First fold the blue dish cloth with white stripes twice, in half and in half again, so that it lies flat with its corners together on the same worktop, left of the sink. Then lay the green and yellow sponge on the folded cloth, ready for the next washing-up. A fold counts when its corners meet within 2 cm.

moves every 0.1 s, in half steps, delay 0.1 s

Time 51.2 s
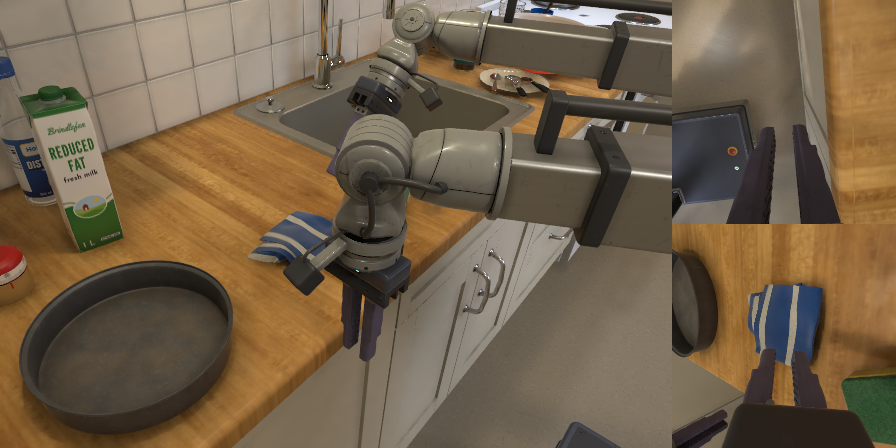C537 R499601415454576454554565554014e551553435 L506616344499600501427499568014e531553339

hold
hold
hold
R498502499511486504514
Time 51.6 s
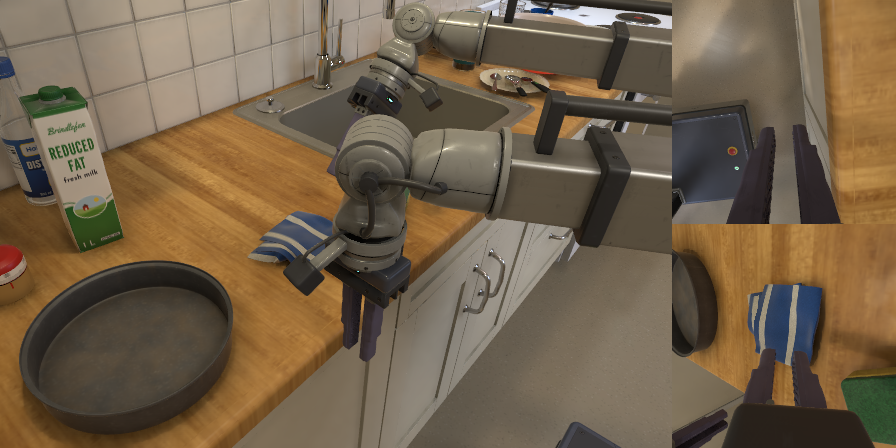C537 R499601415454576454554565553014e551553435 L506616344499600501427499568014e531553339

R493508496524472511500
R488514493534454517500
R488518493540446518500
R485518494543440517500
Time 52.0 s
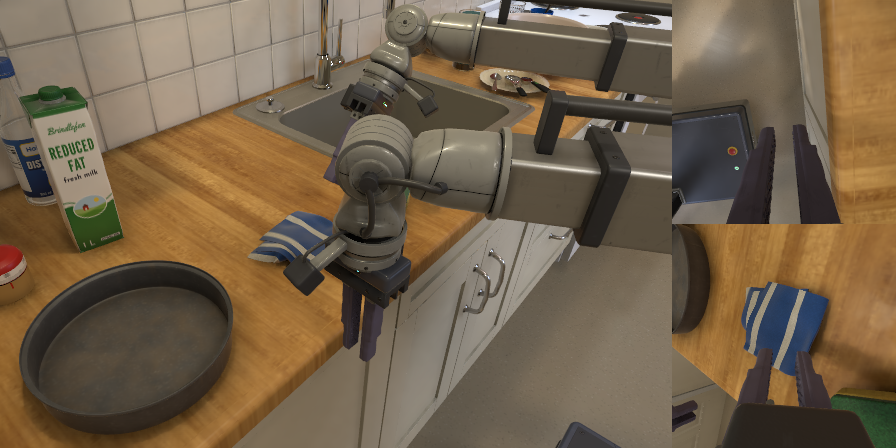C537 R497604414458581458530556578028e547553432 L506616344499600501427499568014e531553339

R486518492543438517500
R483516493541436516500
R483516493540434515500
R483514493538434514500
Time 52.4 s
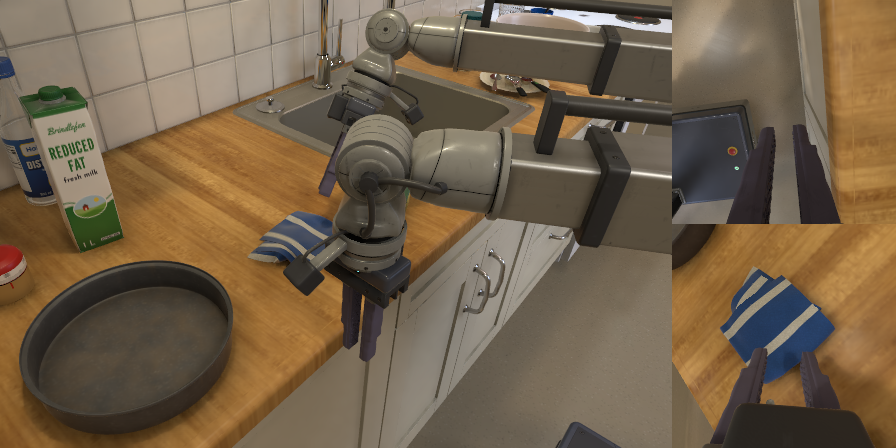C537 R494607412464586464491535593028e542553428 L506616344499600501427499568014e531553339

R485514494537432512500
R486514492535430511500
R484512491535430511500
R483510493532430509500
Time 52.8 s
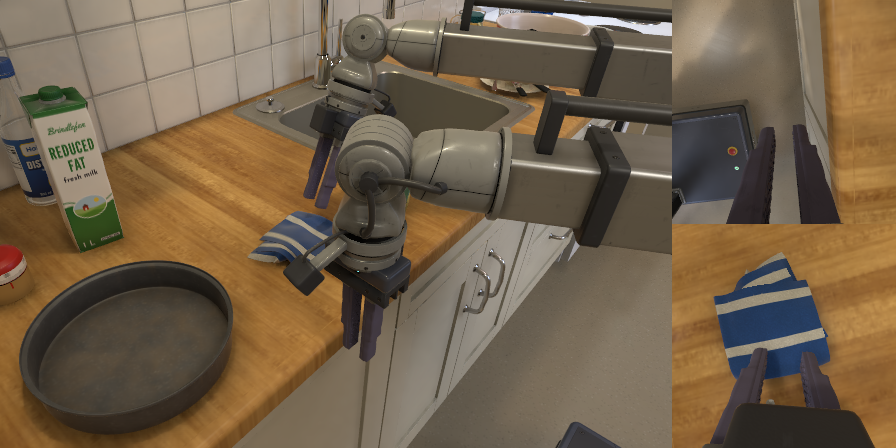C537 R491611411472592471446510583028e533553423 L506616344499600501427499568014e531553339

R483510493530430508500
R483508493529428505500
R485508494529428505500
R483506493528426504500
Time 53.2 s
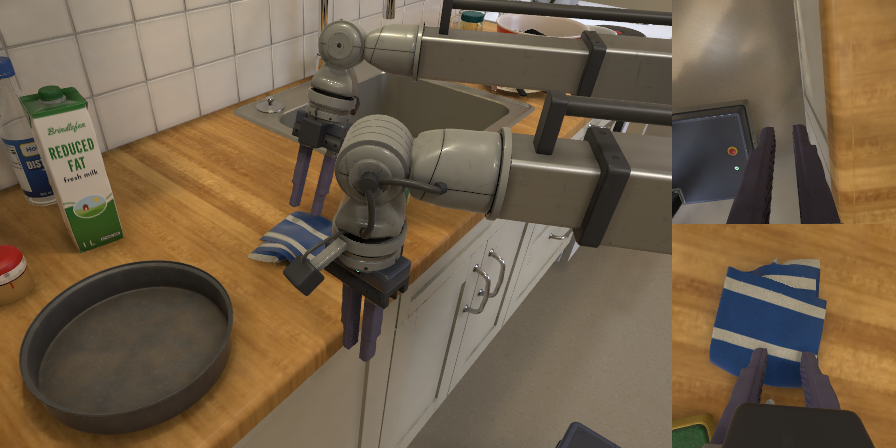C537 R487613409480596479412492547028e526553418 L506616344499600501427499568014e531553339

R483506493525426500500
R483504493523426499500
R482504492522426498500
R483502490520426497500
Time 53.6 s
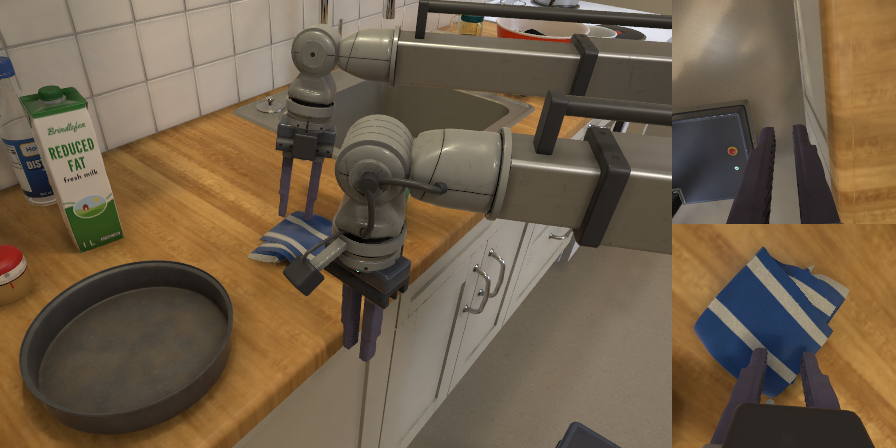C537 R483615407488599488401487489028e515553411 L506616344499600501427499568014e531553339

R483502493519426495500
R484500491517424494500
R486498492516426493500
R488498493511436492500
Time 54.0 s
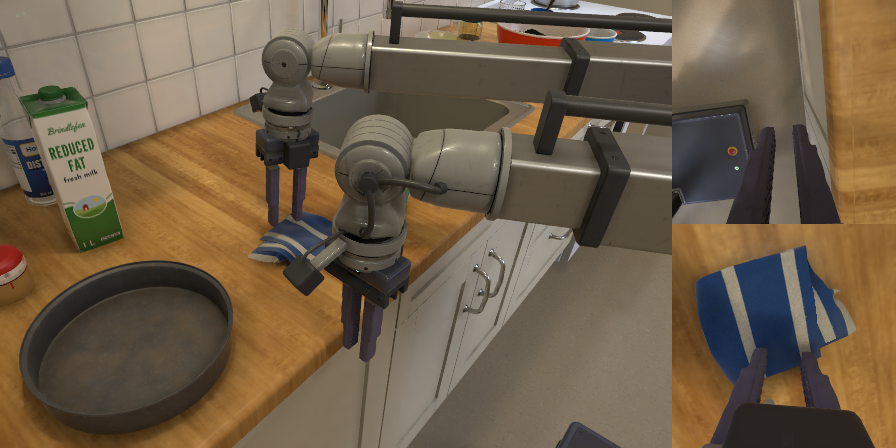C537 R480616406495600496416494446028e508553406 L506616344499600501427499568014e531553339

R491496495508448493500
R495496497505470496500
hold
hold
